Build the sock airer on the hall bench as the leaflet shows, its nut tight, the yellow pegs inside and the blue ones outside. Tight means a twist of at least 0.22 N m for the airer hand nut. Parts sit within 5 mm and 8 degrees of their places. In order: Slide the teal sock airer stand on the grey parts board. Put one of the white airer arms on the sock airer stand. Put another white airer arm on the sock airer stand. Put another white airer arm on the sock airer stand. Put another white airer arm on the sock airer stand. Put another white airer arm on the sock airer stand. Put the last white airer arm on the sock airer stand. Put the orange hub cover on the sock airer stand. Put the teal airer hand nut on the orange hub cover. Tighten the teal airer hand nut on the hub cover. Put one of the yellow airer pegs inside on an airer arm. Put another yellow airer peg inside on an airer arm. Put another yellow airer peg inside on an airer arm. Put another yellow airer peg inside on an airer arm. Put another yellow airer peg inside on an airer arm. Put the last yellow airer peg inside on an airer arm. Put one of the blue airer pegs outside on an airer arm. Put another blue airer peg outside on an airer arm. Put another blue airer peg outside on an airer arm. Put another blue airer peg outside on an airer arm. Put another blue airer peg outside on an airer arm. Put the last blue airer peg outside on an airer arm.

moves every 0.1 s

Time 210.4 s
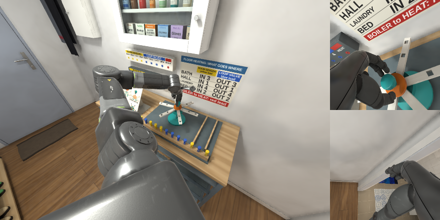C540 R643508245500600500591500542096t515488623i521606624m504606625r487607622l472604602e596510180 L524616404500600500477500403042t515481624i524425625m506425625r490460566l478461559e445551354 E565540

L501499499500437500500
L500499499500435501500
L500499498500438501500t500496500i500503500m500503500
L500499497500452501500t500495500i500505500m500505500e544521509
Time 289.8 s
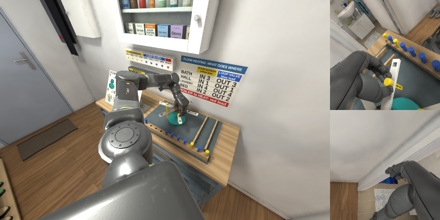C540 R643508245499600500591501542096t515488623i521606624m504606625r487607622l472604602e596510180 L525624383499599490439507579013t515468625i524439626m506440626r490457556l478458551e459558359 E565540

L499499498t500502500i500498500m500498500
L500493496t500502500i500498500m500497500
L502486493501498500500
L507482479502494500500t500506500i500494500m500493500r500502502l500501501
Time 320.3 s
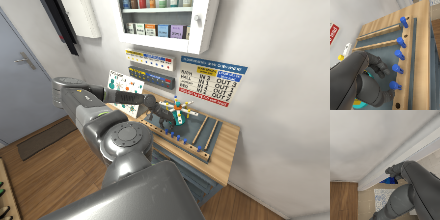C540 R643508245500600500591500542096t515488623i521606624m504606625r487607622l472604602e596510181 L504634363500600500400500500032t515476624i523430625m507430625r490460566l478461560e418553333 E565540

L500505499
L500509499
L500512499
L500511499
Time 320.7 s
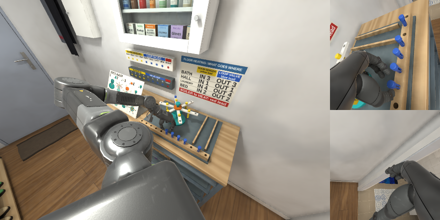C540 R643508245500600500591500542096t515488623i521606624m504606625r487607622l472604602e596510181 L504637363500600499400500500032t515476624i523430625m507430625r490460566l478461560e419553334 E565540

L500508500t500497500i500503500m500503500
L500504499t500495500i500505500m500505500
Lt500495500
Lt500495500i500505500m500505500
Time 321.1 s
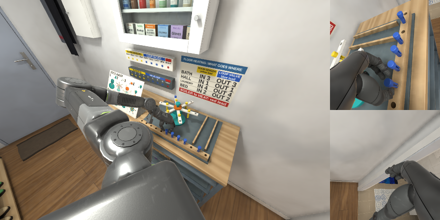C540 R643508245500600500591500542096t515488623i521606624m504606625r487607622l472604602e596510181 L504639363500600499400500500023t515472624i523434625m507434625r490460566l478461560e420553335 E565540

Lt500495500i500505500m500505500
Li500505500m500505500
Lt500496500i500505500m500505500
Lt500495500i500505500m500505500
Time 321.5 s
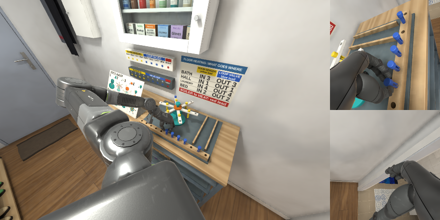C540 R643508245500600500591500542096t515488623i521606624m504606625r487607622l472604602e596510181 L504639363500600500400500500014t515468625i524439626m507439625r490460566l478461560e420553335 E565540

L501498499t500500499i500500499m500505500
L501494499t500494498i500503499m500502499
L500486500t501488496i499505498m499503497r500500497l501499498
L500469501
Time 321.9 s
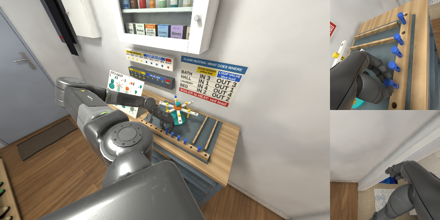C540 R643508245500600500591500542096t515488623i521606624m504606625r487607622l472604602e596510181 L504637363500600500400500500012t515468624i524441625m507441625r490460566l479461559e419553334 E565540

L499452505r500500497l501499497
L497439520500499500500m500504498r500500497l501500497
L494435537500498500500t501489497i499506498m500505499r500500497e498502498
L492440556500497500500t501487496i499507498m500505498r500500497l500500498e509506511
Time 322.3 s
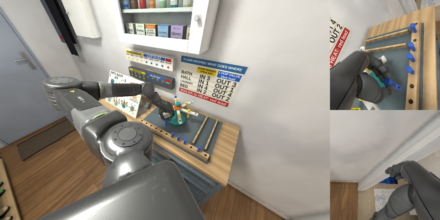C540 R643508245500600500591500542096t515488623i521606624m504606625r487607622l472604602e596510181 L503617370500600500400500499011t515467624i524441625m506441625r490460561l479460556e416552331 E565540

L490450569500496500500t502486496m500506498r500500497l500500498
L489468575500496500500l500500498
L489483576500496500500r500499497l500499498
L489495572500496501500
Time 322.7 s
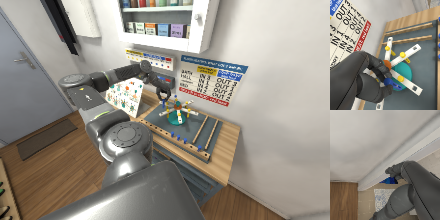C540 R643507246500600500591500542096t515488623i521606624m504606625r487607622l472604602e596509181 L498602397501600500400501494011t515466624i524441626m506441625r491460558l479460553e425553340 E565540

L490502566t501487496i498508497l500499498
L492509550501497501500
L496515532r499499499l500499499
L497513515
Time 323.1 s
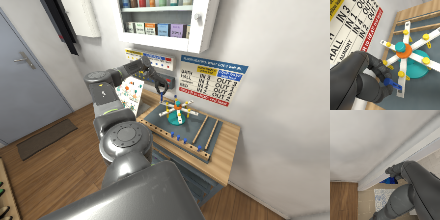C540 R643507245499600500591500542096t515488623i521606624m504606625r487607622l472604602e595509181 L495605418500600499400500490010t515466624i524441625m506441625r490459557l478459551e437554349 E565540

L499506505
L499501500r500498499
hold
hold
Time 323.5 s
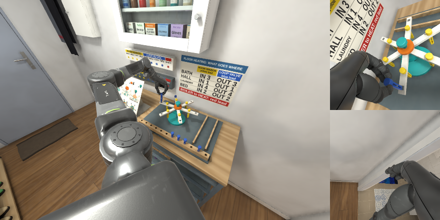C540 R643507245499600500591500542096t515488623i521606624m504606625r487607622l472604602e596509181 L495607420500600500400500490010t515466624i524441625m506441625r490457556l478458551e439555351 E565540

hold
hold
L499499499500500499500
L499499499499501497500
L499500500498501496500
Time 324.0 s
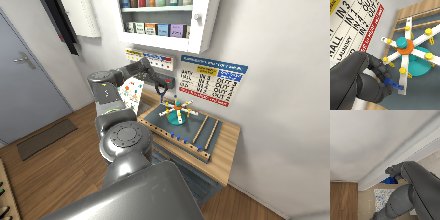C540 R643507245499600500591500542096t515488623i521606624m504606625r487607622l472604602e596509181 L495607420502600499400502491010t515466624i524441625m506441625r490457556l478458551e439555351 E565540

L499501500498501497500
L500503499
L500504499499500499500
L501505498
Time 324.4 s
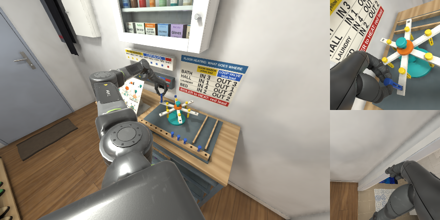C540 R643507245499600500591500542096t515488623i521606624m504606625r487607622l472604602e596509181 L495609420504600497400504491010t515466624i524441625m506441625r490457556l478458551e440555351 E565540

L500504499
L500503498
hold
L500500499
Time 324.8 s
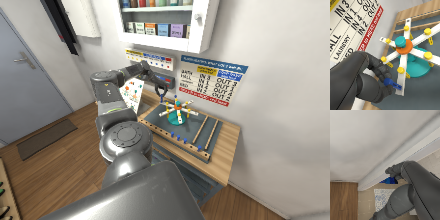C540 R643507245499600500591500542096t515488623i521606624m504606625r487607622l472604602e596509181 L495610420505600497400504491010t515466624i524441625m506441625r490457556l478458551e440555351 E565540

L500499499
hold
hold
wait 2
L499498498
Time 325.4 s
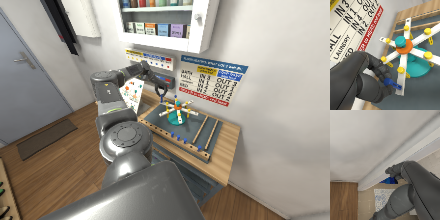C540 R643507245499600500591500542096t515488623i521606624m504606625r487607622l472604602e596509181 L495610420505600497400504491010t515466624i524441625m506441625r490457556l478458551e440555351 E565540

hold
hold
hold
L501501499
L501505499
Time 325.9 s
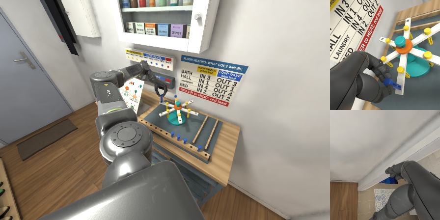C540 R643507245499600500591500542096t515488623i521606624m504606625r487607622l472604602e596509181 L495611420505600497400504491010t515466624i524441625m506441625r490457556l478458551e440555351 E565540

L500513499
L500519499
L500524498
L500523499t500490497i499506498m500505498
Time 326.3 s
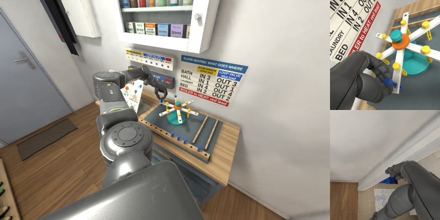C540 R643507245499600500591500542096t515488623i521606624m504606625r487607622l472604602e596509181 L495619420505600497400504491010t515466624i524441625m506441625r490457556l478458551e441555352 E565540

L500518499t500497499i499502499m500502499
L500510499t500501500i500499500m500499500
L500504498t500501500m500498500
L500499497t500501500i500498500m500498500
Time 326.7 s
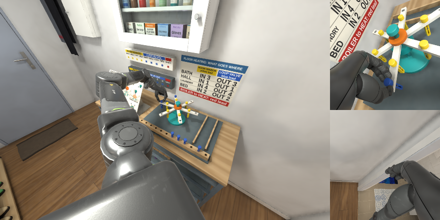C540 R643507245499600500591500542096t515488623i521606624m504606625r487607622l472604602e595509181 L495623420505600497400504491014t515468624i524439625m506439625r490457556l478458551e443556353 E565540

L501492494501502500500t500502500i500497500m500497500
L503485487501505500500
L509479470501513500500t500505500i500494500m500494500r500501502l500501501
L515477452501520501500t500502500i500498500m500498500r500502506l501502505
